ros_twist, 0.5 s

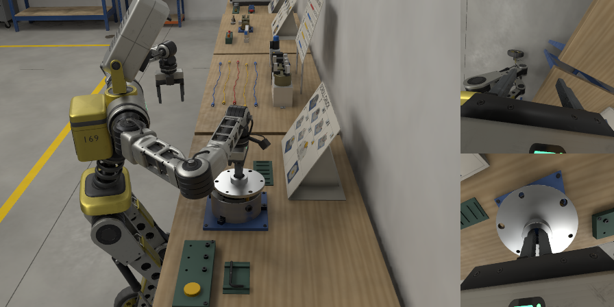R 360 -257 131, 0 -1 -100, -40 -92 0, 8. L 234 358 165, 0 0 -100, 100 -7 0, 80. Base. Camera 51 -1472 912, 20 85 -48, 97 -24 -2

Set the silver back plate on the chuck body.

right_twist: {linear: {x: -0.016, y: 0.009, z: 0.000}, angular: {x: 0.00, y: 0.00, z: -0.06}}
right_gripper: {position: 0.017}
left_twist: {linear: {x: 0.000, y: 0.000, z: 0.000}, angular: {x: 0.00, y: 0.00, z: 0.00}}
left_gripper: {position: 0.080}
cmd_vel: {linear: {x: 0.000, y: 0.000}, angular: {z: 0.000}}
